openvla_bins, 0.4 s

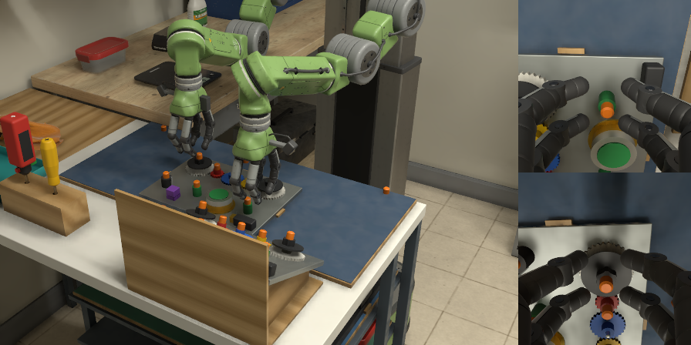R -154 -62 1526, 0 87 50, 54 -42 73, 26, tips 18 -21 147, 18 21 146, -18 21 146, -18 -21 146. L -7 38 1355, 1 87 50, -53 43 -73, 26, tips 19 21 146, 18 -21 146, -18 -21 147, -18 21 147. Base. Camera 793, -1 -86 -50

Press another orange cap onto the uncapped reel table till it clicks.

116 106 143 127 102 113 53 128 128 128 128 128 128 128 128 128 128 128 128 170 114 134 128 128 128 52 128 128 128 128 128 128 128 128 128 128 128 128 128 128 128
